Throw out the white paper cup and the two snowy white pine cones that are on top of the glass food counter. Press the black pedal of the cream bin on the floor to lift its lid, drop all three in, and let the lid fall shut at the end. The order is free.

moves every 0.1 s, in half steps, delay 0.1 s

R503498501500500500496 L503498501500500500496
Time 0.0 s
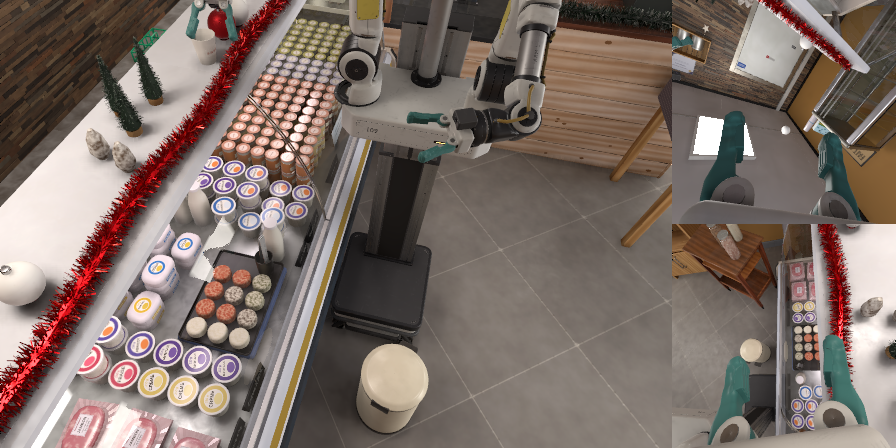C552 R437627468497573432400500505072e517595512 L538638409402507483519523405072e603596485

R503514494499498498500 L506508499503498496500
R503536480497496495490 L512524493509494492490
R504560466492496491500 L519538489515492487500
R507582455490496487494 L525550484520488482487
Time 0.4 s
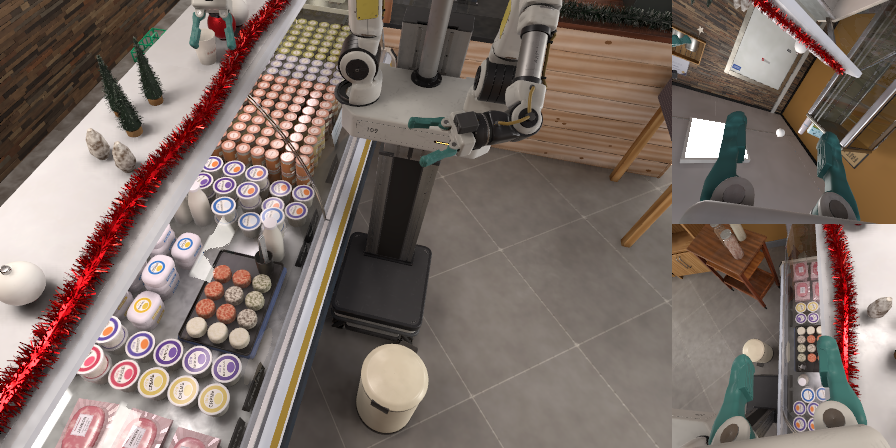C552 R437632465500572431400503503062e516596512 L539641407403512480522527406062e603596484

R513594449492494486500 L530558481521486481500
R516594447492494486494 L531560482523486480494
R519592448492496486500 L532558484523486480500
R524594450495498487494 L532558484523486480494
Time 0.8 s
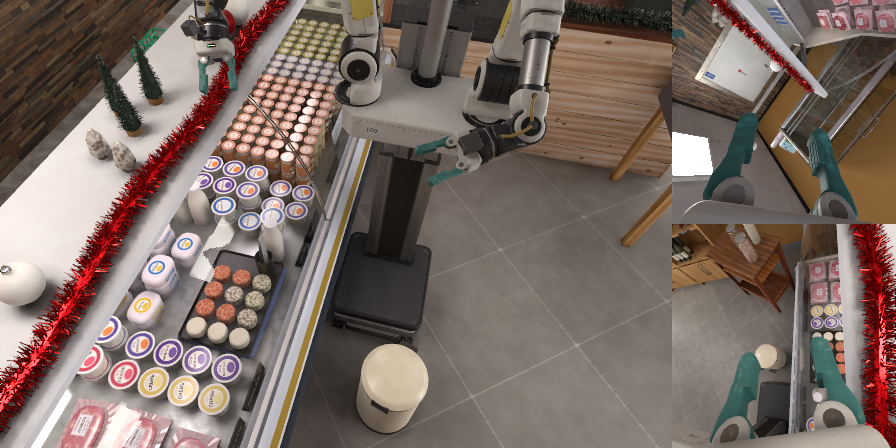C552 R439649455509568427401512499050e509596512 L544652404407526475533536413050e603596482

R527594450496498489500 L533558486521486481500
R527592450496498489494 L532556487521486484494
R532590450498500488500 L533556489522486485500
R534590451500500488494e442522491 L534556488522484485494
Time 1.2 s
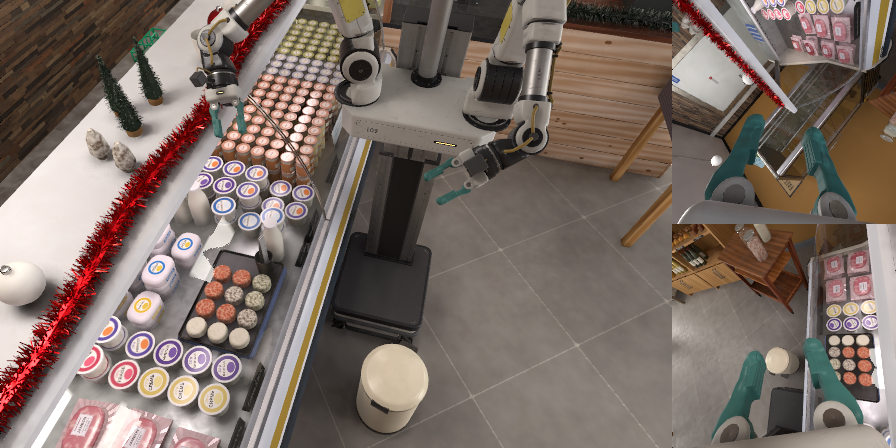C552 R444672443518563425403523496038e498599511 L551667400415544472549545425038e603597478

R537588452502500487500 L534556488522484485500
R540588452502502487494 L533558489522486485494
R541588451505502488500 L533558489521486488500
R541588451508502489494 L535558489521484488494
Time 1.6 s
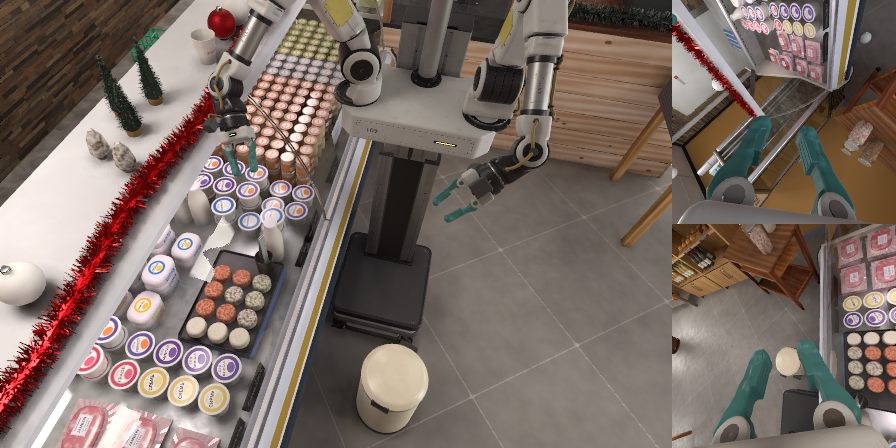C552 R452692432525562426406533496026e485604508 L558679397423557471561551439026e602598473

R542588453510502490500 L536558491522484490500
R545588454511502491494 L536558491522484490494
R546586456513504490500 L536558491521484493500
R549588456515504489495e462558453 L536558491521482493495
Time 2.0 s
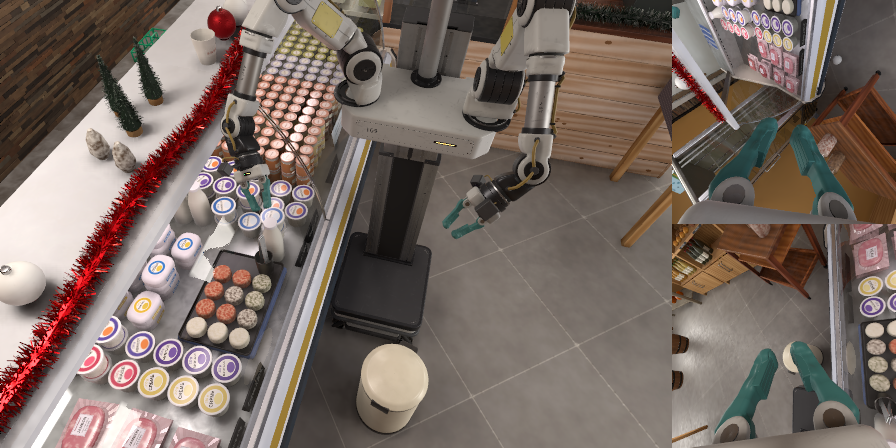C552 R460709422529565429408540499014e474614500 L564691395430566472570555453014e602601465

R550590458517504490500e468562447 L536560491521482493500
R548588459518504492492 L535560492522482494492
R549588461518504492500 L537562493521482497500
R550590463521506493500 L540564494521480497500
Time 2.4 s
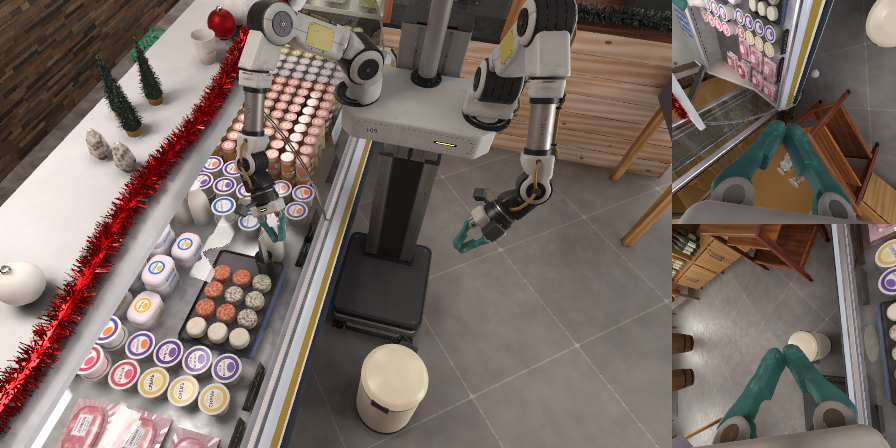C552 R471730411533571438412547507000e467627488 L572705392437574475577558475000e601606456

R551588464523506492500 L538566495521480497500
R554588465526508492500 L539568496522478499500
R557588466527510494500 L541572495522476499500
R560586468528512496500 L542574497523476501500
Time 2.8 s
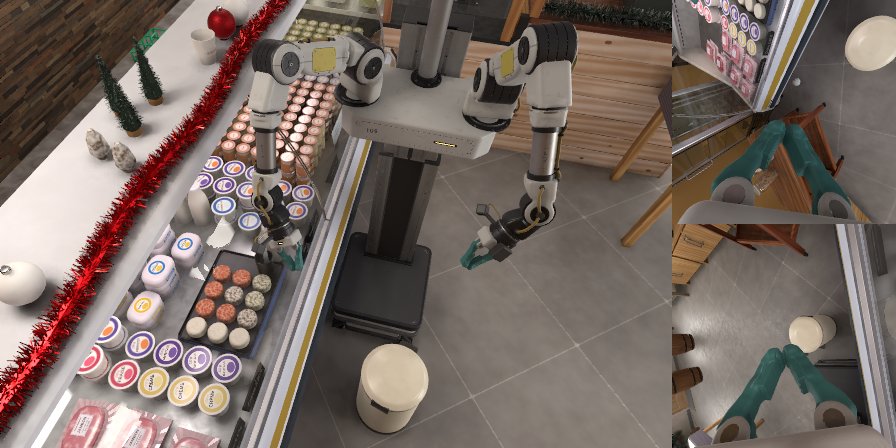C552 R482750403536578450416551520000e470640472 L580720390441578479580560497000e602614446

R563584474528516496500 L541578500523476503500
R569580475530518497500 L542582501524474505500
R570570477530520497500 L542582501524472505500
R570562481529522495500 L541582504524470505500
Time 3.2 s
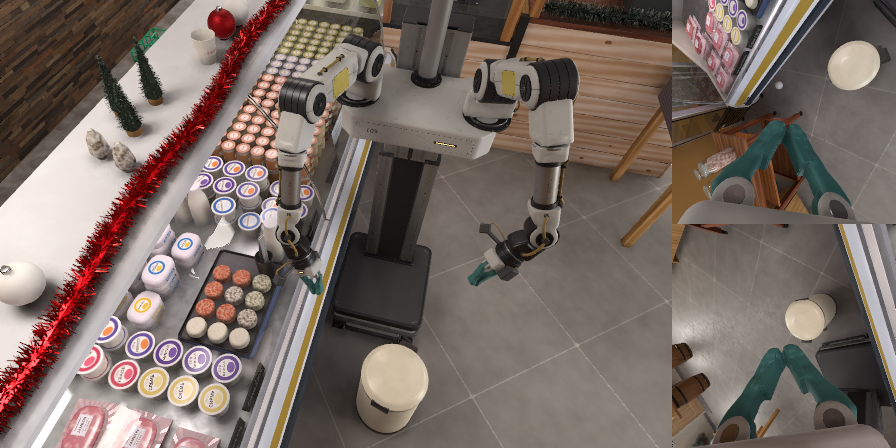C552 R495768397535586464422548539000e484654456 L589738390442580482577560522000e604626436

R567550485529522490500 L538580506522470506500
R565538489528522489500 L534578508518472508500
R561524491527520487500 L533574509517472509500
R558516493529520486500 L532570512517472509500
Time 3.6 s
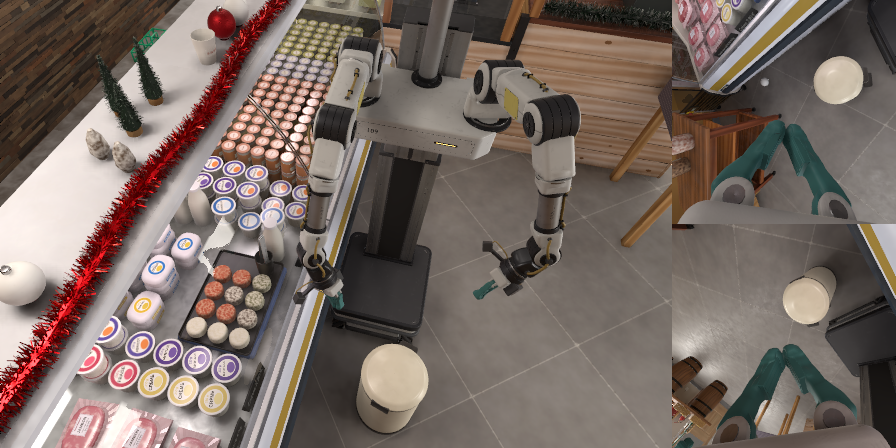C552 R510779394537590477433543561000e502665448 L597756390441579483566559547000e609641428

R553506493528520484500 L527566512516474507500
R550500495526520481500 L525562511514474508500
R544494496524518482500 L521556513511476508500
R537492497521514484500 L518546511510480506500
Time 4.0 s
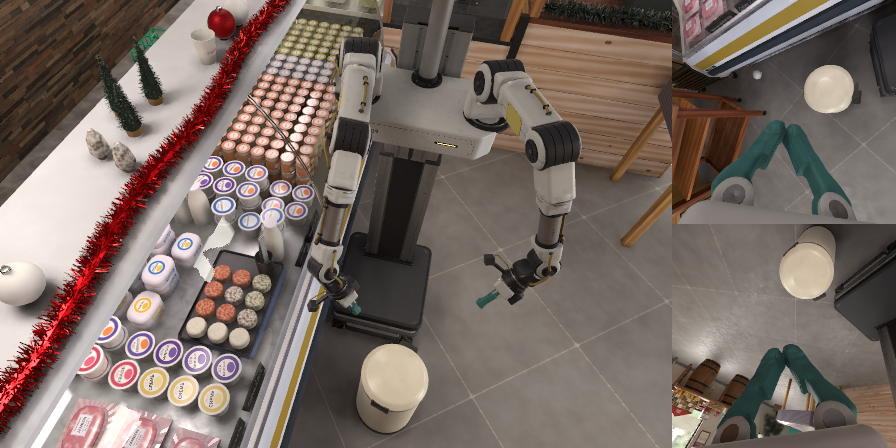C552 R521780392546588490448536578000e511674447 L603770392439577481551556565000e615656426

R530490499517510486500 L515536510507484505500
R522490502512508489500 L511526508505486504500
R513492502508506493500 L506516506504492503500
hold
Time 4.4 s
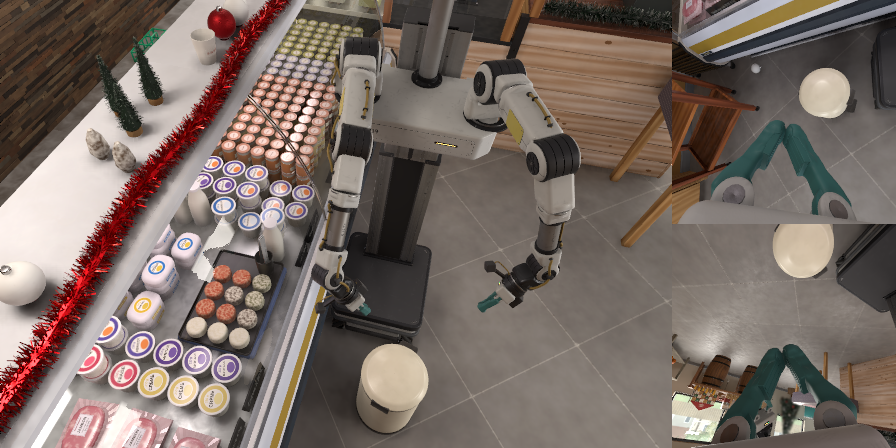C552 R527779391552585496457531585000e512679448 L605777394439576479541554573000e619664426

R499498503
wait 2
L499498503
hold
R498496505 L498496505
hold
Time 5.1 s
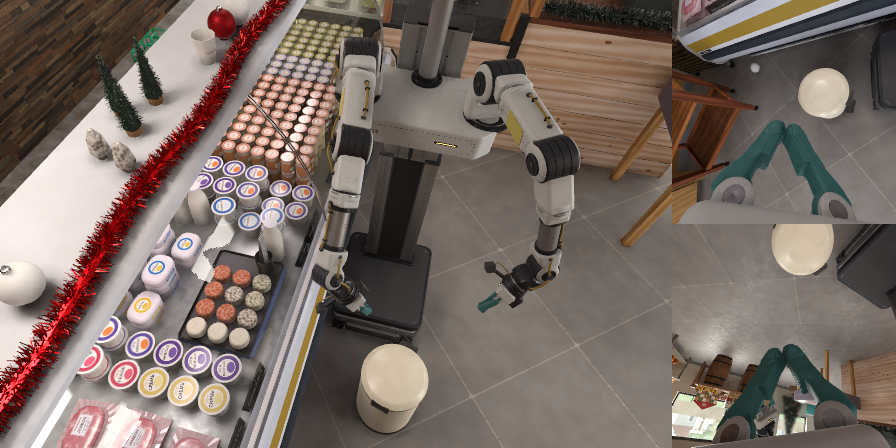C552 R527778391553584497458530586000e513679448 L606778394439576479541554574000e619665426

hold
hold
R499500503 L499500503
R499504503e494512501 L499506503e505506502
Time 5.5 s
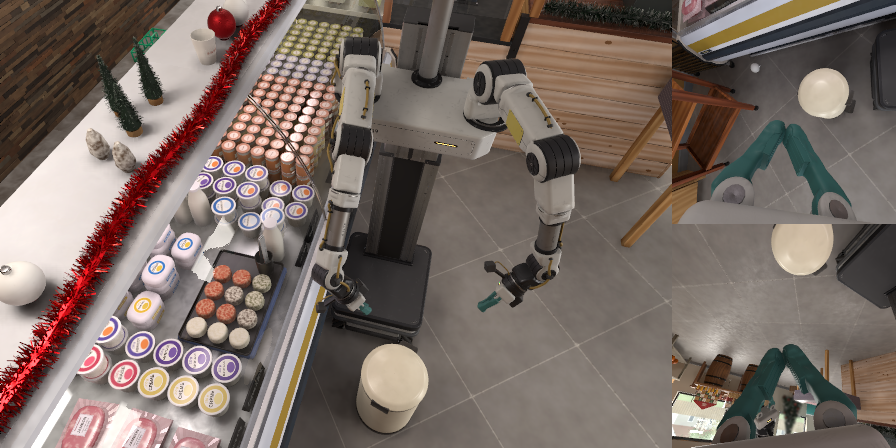C552 R527778391553584496458530586000e513679448 L606778394439576479541554574000e619665426

R499512503e494518501 L499512503e505512502
R499518503e496524500 L498518501e500520500
R499524503e498530501 L498524501e497526499
R499530503e500536500 L498530501e497532499
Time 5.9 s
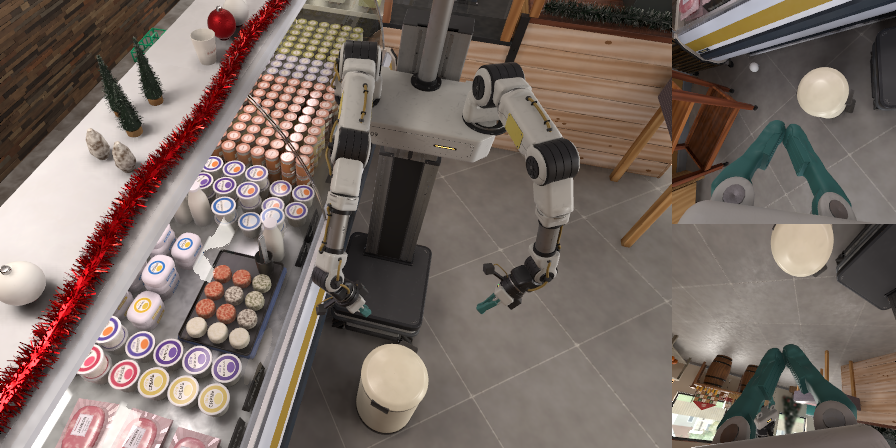C552 R527782391553584496458530586000e512682448 L606782394439576479541554574000e620668426

R499536503e500544500 L499536503e497538499
R499542503e499552503 L499542503e500544500
R499546503e498556505 L499546503e500548500
R498544505e499554503 L499544503e500546500
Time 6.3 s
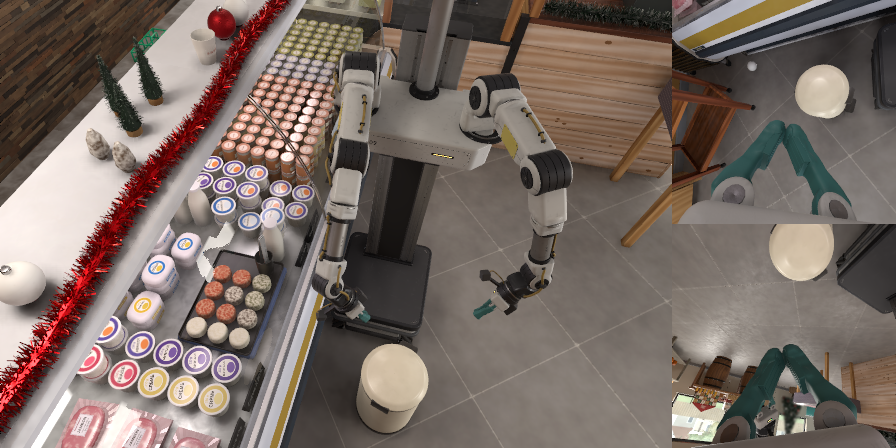C552 R527790391553584497458530586000e512690448 L606791394439576479541554574000e620676426

R497538504e499546503 L499538503e498540501
R499532503e500540500 L499532503e497534499
R499534503e500540500 L499534503e497536499
R499532503e500538500 L498532501e500536500
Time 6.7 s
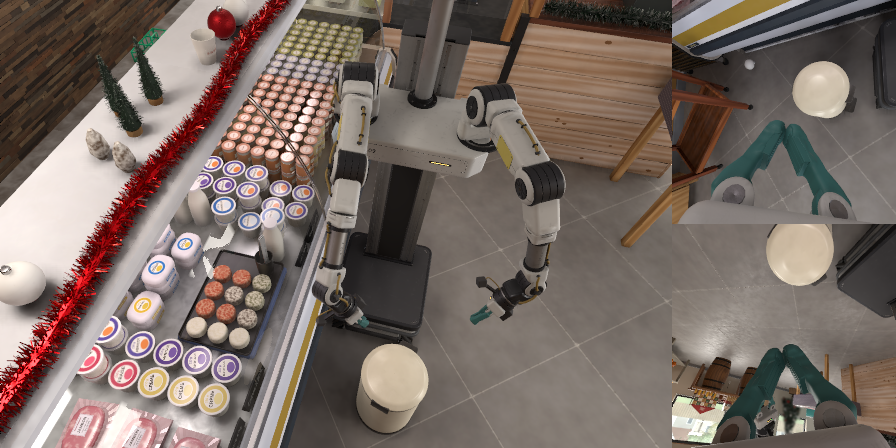C552 R527798392553584497458530586000e512700449 L606798394439576479541554574000e620685426

R499532503e498540501 L498532501e500536500
R499528503e500536500 L499530503e500532500
R499528503e500534500 L499530503e497532499
R499530503e500536500 L499530503e497532499
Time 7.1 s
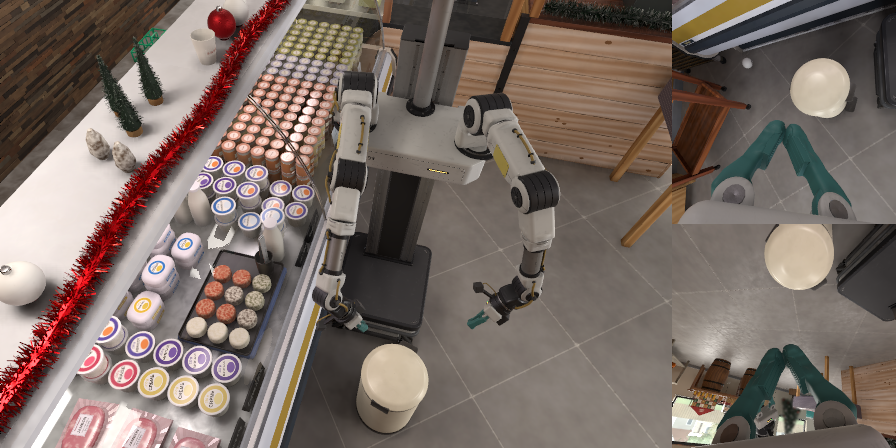C552 R527806392553584497458530586000e512707449 L606806394439576479541554574000e620692426

R499534503e498540501 L499532503e500534500
R499536503e498542501 L498536501e500538500
R499536503e500542500 L498536501e497540499
R499536503e500542500 L499536503e497538499
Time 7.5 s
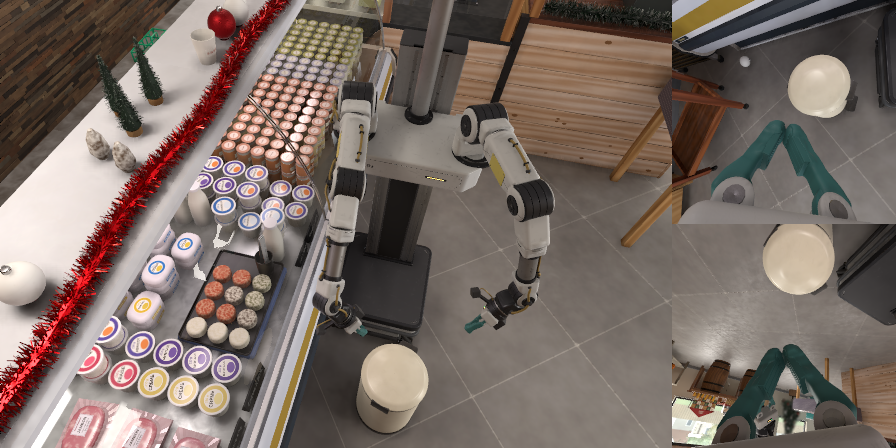C552 R527813391553584496458530586000e512714449 L606813394439576479541554574000e620700426

R499536503e500544500 L499536503e500540500
R499536503e500544500 L498538501e500540500
R500538504e500544500 L498538501e498542501
R499538503e498546501 L499538503e497540499
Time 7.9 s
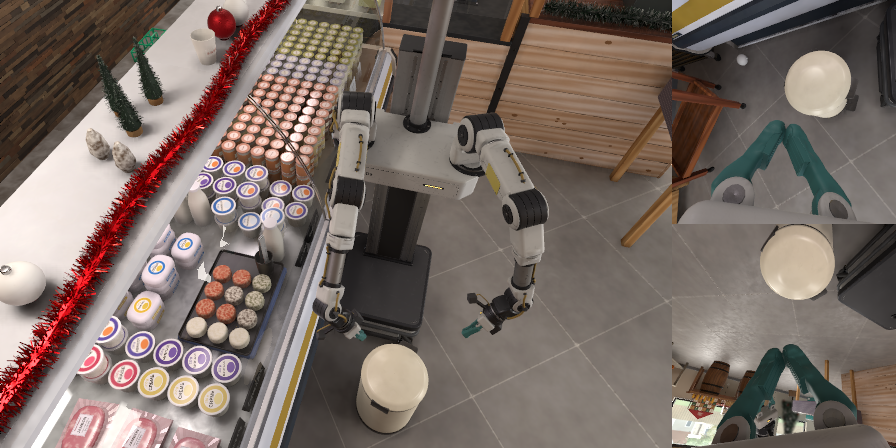C552 R527822391553584497458530586000e512723449 L606823394439576479541554574000e620708426

R499534503e498540501 L499534503e500536500
R499532503e500536500 L499532503e500534500
R499536503e500544500 L501536502e500540500
R499536503e500544500 L501536502e497538499
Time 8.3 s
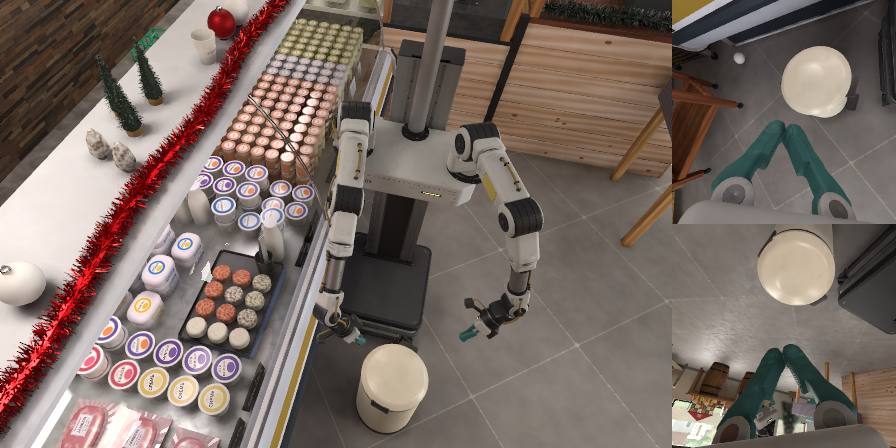C552 R527829391553584496458530586000e512731449 L606829394439576479541554574000e620716426

R499536503e500542500 L498536501e497538499
R499536503e500542500 L498536501e497538499
R499536503e498544501 L499536503e500540500
R499532503e500540500 L499532503e500536500
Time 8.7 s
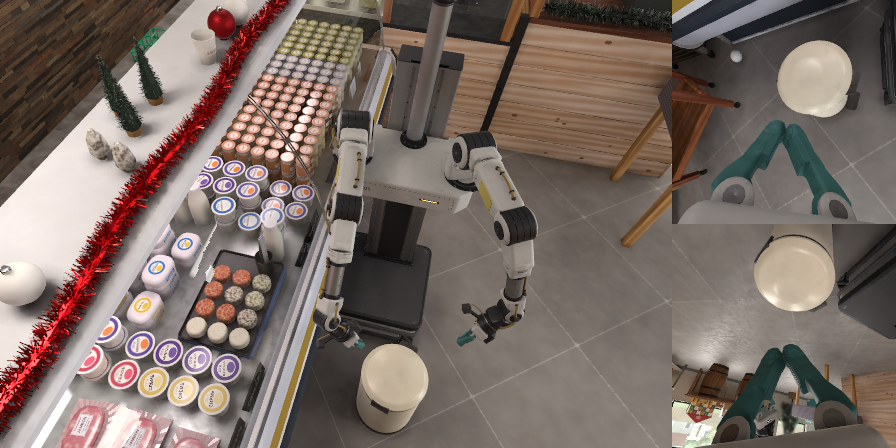C552 R527839392553584497458530586000e512739449 L606839394439576479541554574000e620724426

R499534503e500540500 L498534501e500536500
R499534503e500540500 L498536501e499538498
R499534503e498542501 L499536503e497538499
R499532503e498538501 L501530502e497534499
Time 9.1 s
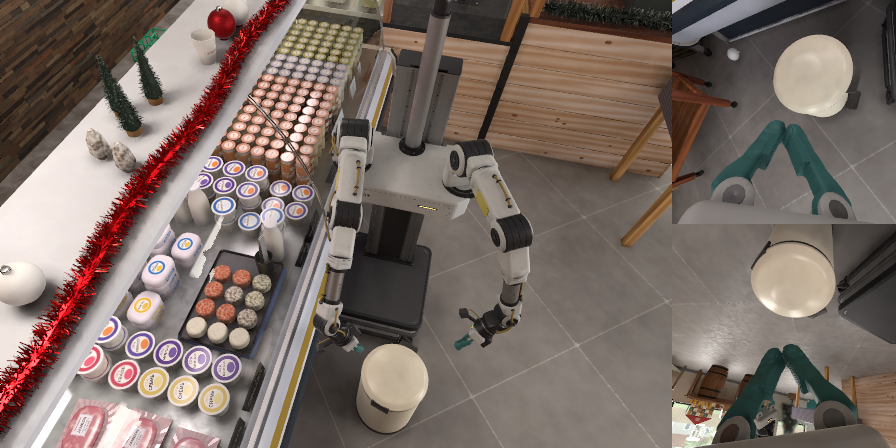C552 R527847392553584497458530586000e512747449 L606847394439576479541554574000e620732426

R499532503e500538500 L501530502e500532500
R499532503e500538500 L498532501e500534500
R501530502e500538500 L498532501e500534500
R498530501e500538500 L499532503e500534500
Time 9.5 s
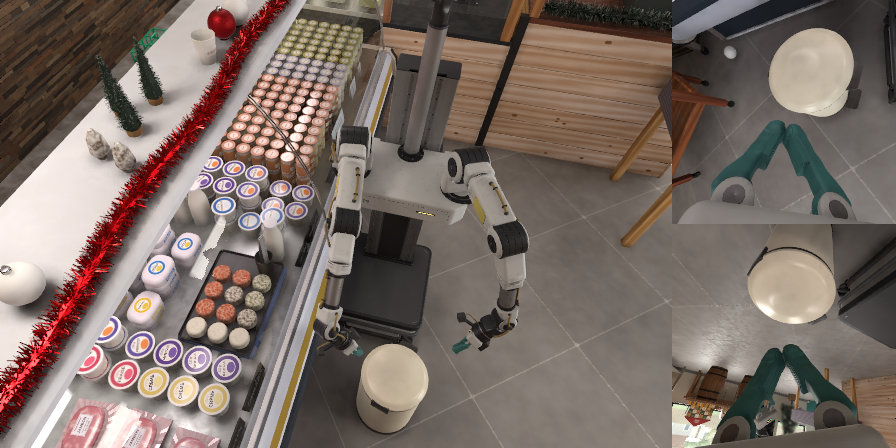C552 R527854392553584497458530586000e512754449 L606854394439576479541554574000e620740426

R499534503e500540500 L499534503e500536500
R499534503e500540500 L498534501e497536499
R501530502e500536500 L500530500e497534499
R501528502e500534500 L501530502e499532498
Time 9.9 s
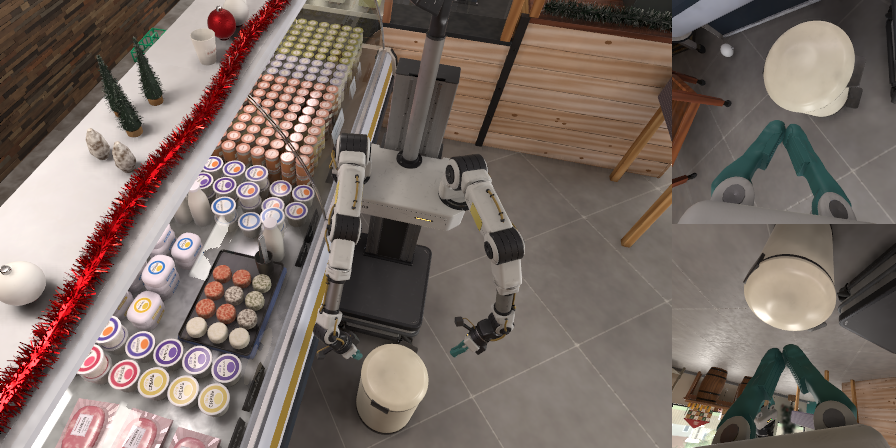C552 R527861392553584497458530586000e512762449 L606861394439576479541554574000e620747426

R499532503e498538501 L499532503e500534500
R499532503e498540501 L499532503e499534498
R499530503e500536500 L498528501e499532498
R498530501e500534500 L500530500e500532500
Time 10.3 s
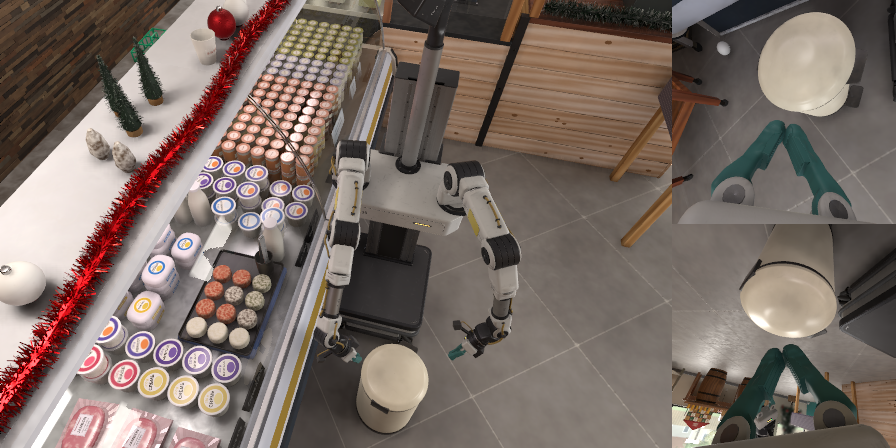C552 R527868392553584497458530586000e512769449 L606868395439576479541554574000e620754426

R498530501e499534498 L501532502e500534500
R499528503e501532497 L499530503e497532499
R499522503e501524497 L498520501e497524499
R501516502e499520498 L500514500e497518499
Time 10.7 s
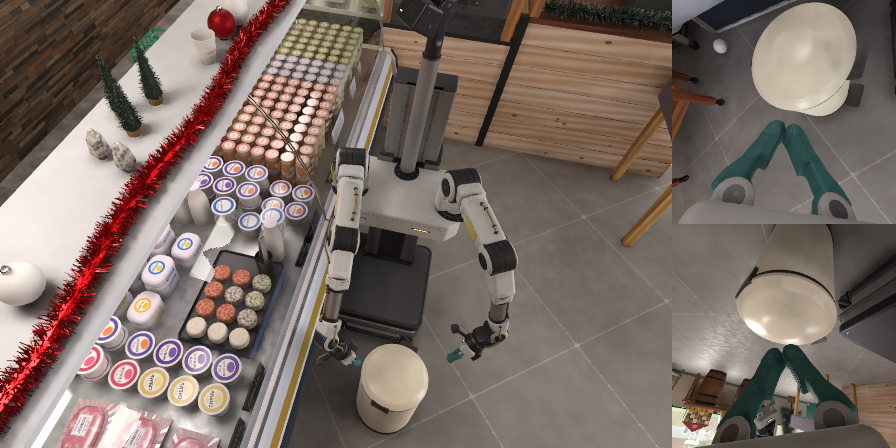C552 R527874392553584497458530586000e512775449 L606874395439576479541554574000e620761426

R499510503e499516498 L500510500
hold
hold
R501498502
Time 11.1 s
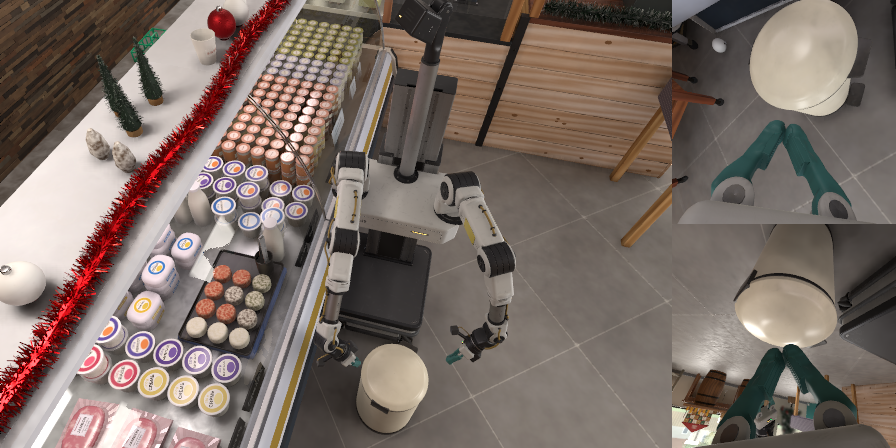C552 R527877392553584497458530586000e512777448 L606877394439576479541554574000e619764426

R501502502 L499502503
R501508502e498516501 L499510503e500510500
R499520503e498526501 L498520501e500522500
R499530503e500536500 L498530501e500532500
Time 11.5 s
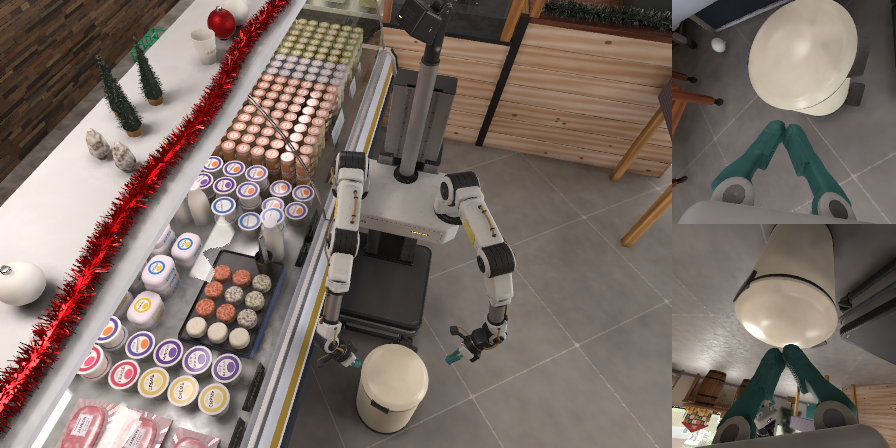C552 R527878392553584496458530586000e512778448 L606879395439576479541554574000e620765426

R499540503e499548503 L500538500e500540500
R498542501e500552504 L500542500e500544500
R498538501e499546503 L501538502e500540500
R499536503e498542501 L499536503e500538500
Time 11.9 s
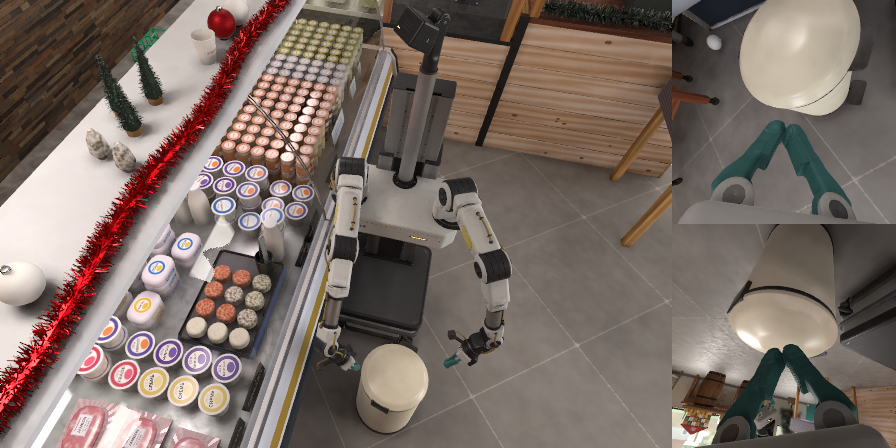C552 R527886392553584497458530586000e512787449 L606886394439576479541554574000e620773426

R501532502e498538501 L499532503e500534500
R501530502e500534500 L498528501e497532499
R498530501e500534500 L500530500e497532499
R498536501e500542500 L500536500e500538500
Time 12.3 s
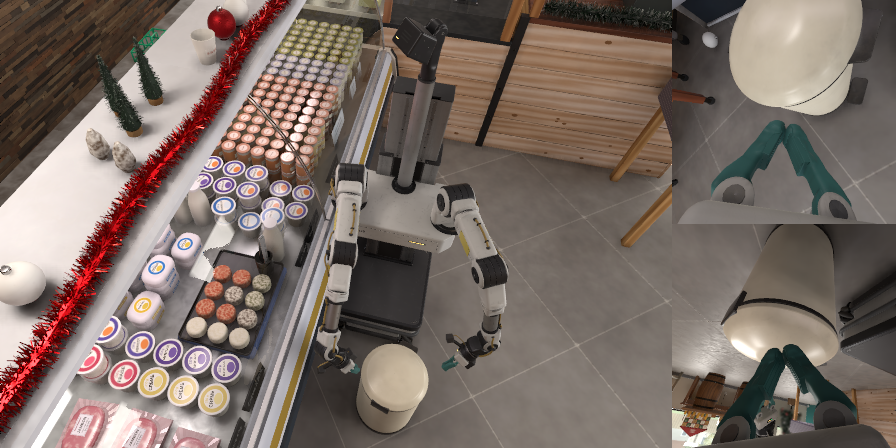C552 R527894392553584496458530586000e512795449 L606894394439576479541554574000e620780426

R499536503e500542500 L499538503e500540500
R501536502e501542502 L499536503e500538500
R501532502e500538500 L499532503e500534500
R499532503e500538500 L500532500e499534498
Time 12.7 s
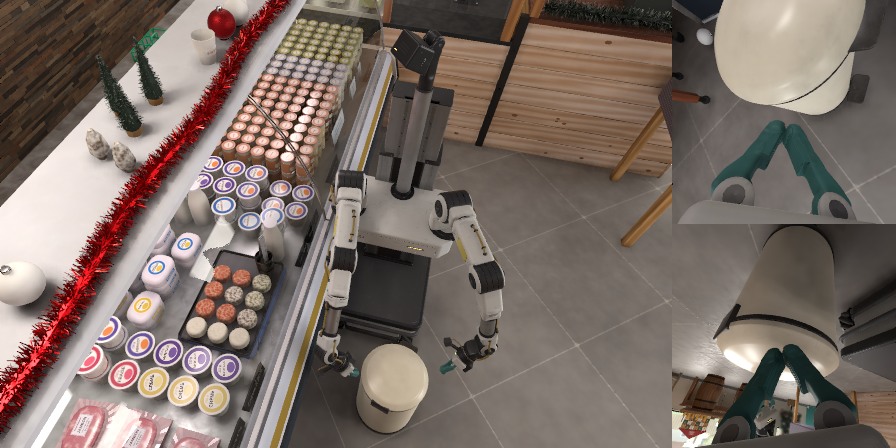C552 R527903392553584497458530586000e512803449 L606903395439576479541554574000e620788426

R498530501e500536500 L500530500e497534499
R498532501e500538500 L498532501e497534499
R500534500e500538500 L498534501e500536500
R501538502e498542501 L500538500e500540500
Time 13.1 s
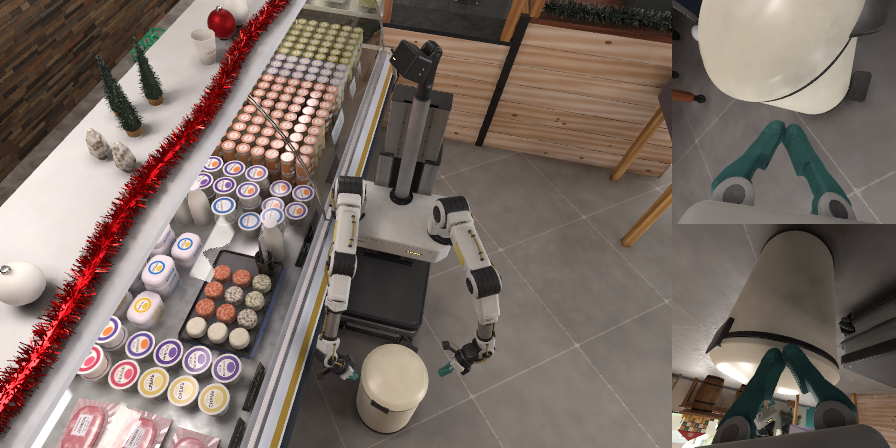C552 R527910392553584497458530586000e512810449 L605910395439576479541554574000e620795426

R501536502e498540501 L501536502e500538500
R499534503e500542500 L501536502e500538500
R499532503e500540500 L498532501e500536500
R499530503e500536500 L498530501e497532499
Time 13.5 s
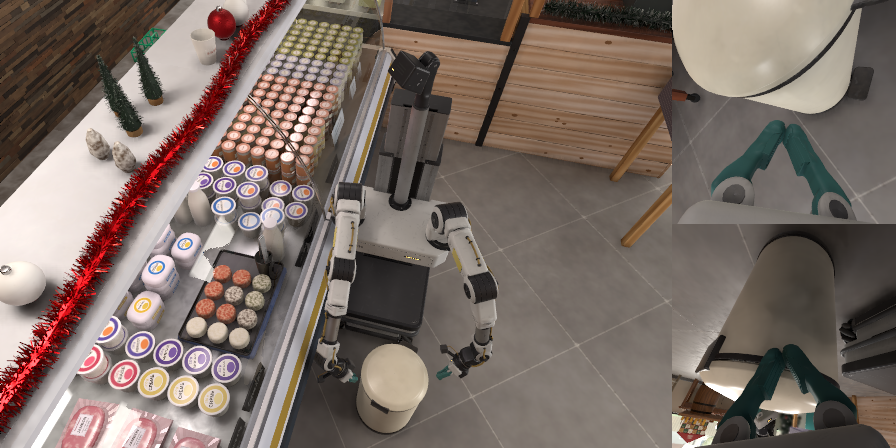C552 R527918392553584497458530586000e512818449 L606918395439576479541554574000e620804426

R500528500e500534500 L500528500e497530499
R500528500e499532498 L501528502e500530500
R500536500e500540500 L501536502e500538500
R499538503e500542500 L498538501e500540500
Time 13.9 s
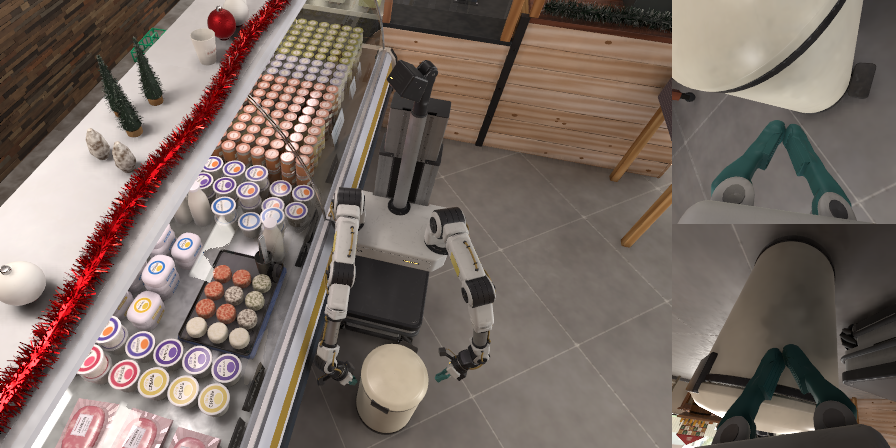C552 R527925392553584496458530586000e512825449 L606925395439576479541554574000e620810426

R499532503e500536500 L498532501e499534498
R498520501e501522497 L500520500e497522499
R500510500e501512497 L500510500
hold
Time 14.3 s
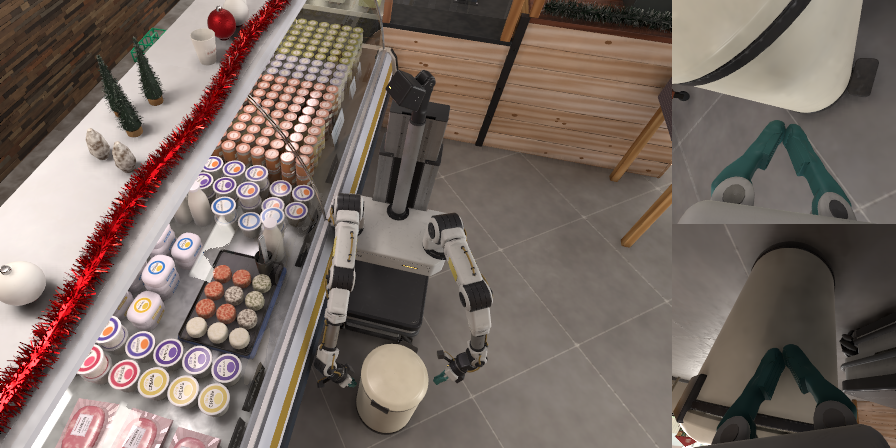C552 R527931392553585496458530586000e512832448 L606931395439576479541554574000e620817426

hold
R499498503
hold
hold
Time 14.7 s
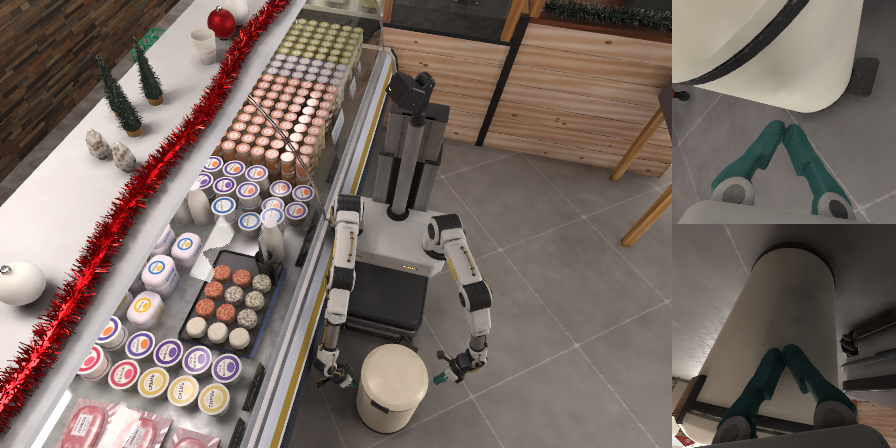C552 R527931392553584496458530586000e512832448 L606931395439576479541554574000e620818426

R505502502 L491500500
R513506502 L478504501
R518508504 L470506501
R520506503 L470506501
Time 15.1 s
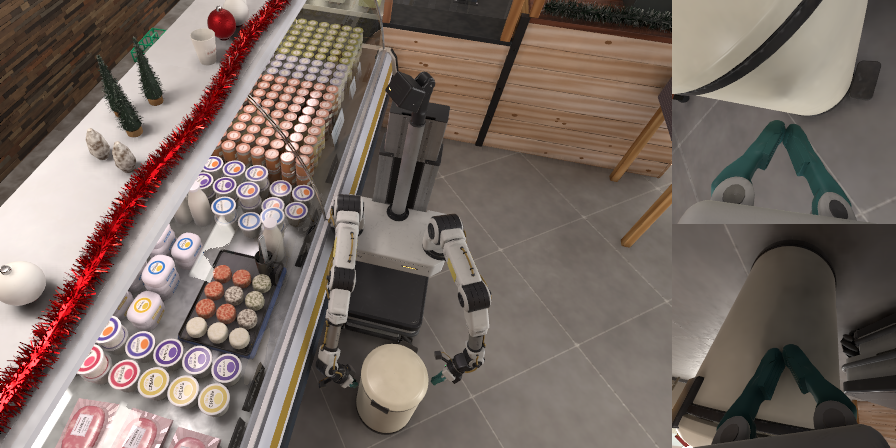C552 R529932392553584496458530586000e512832448 L602932394438576479541554574000e619818426

R517504502 L475506500
R510504501 L481502499
R505502502 L490500499
hold
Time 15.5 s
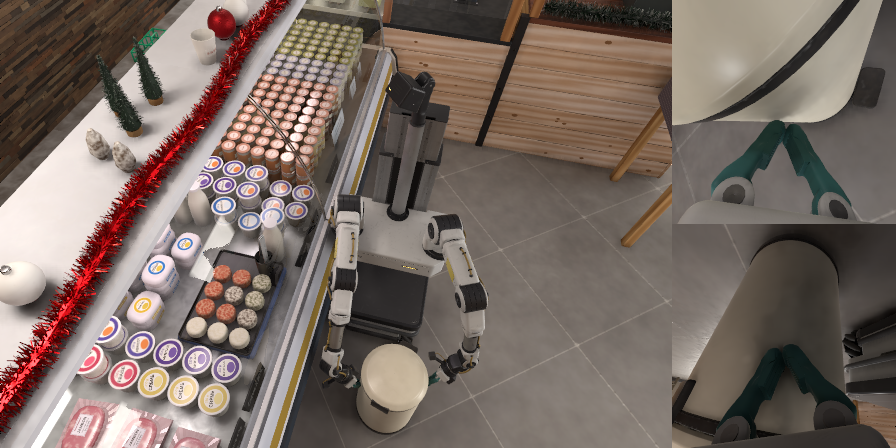C552 R532933392553584497458530586000e514834448 L598933394438576479541554574000e616819426

hold
L501498502
hold
hold
L502498499
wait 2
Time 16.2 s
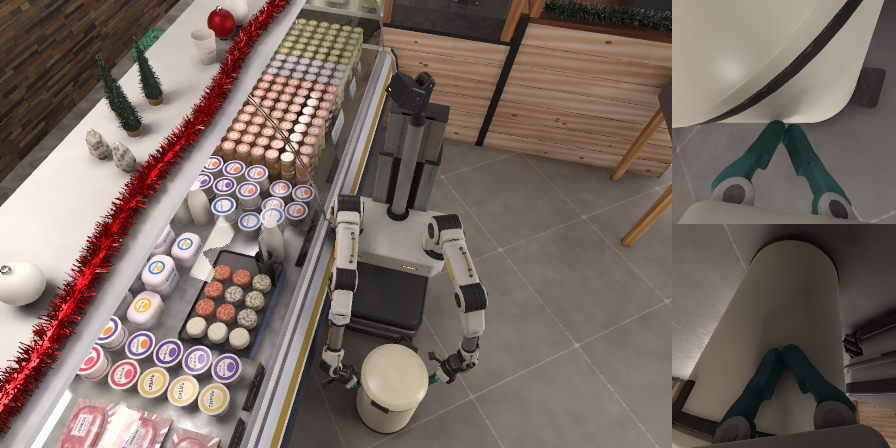C552 R532933392553585496458530586000e514834448 L598933394439576479541554574000e616819425

hold
R503498501 L497498502
R508498502 L491498500
R513498502 L488498500
R514498501 L491498500
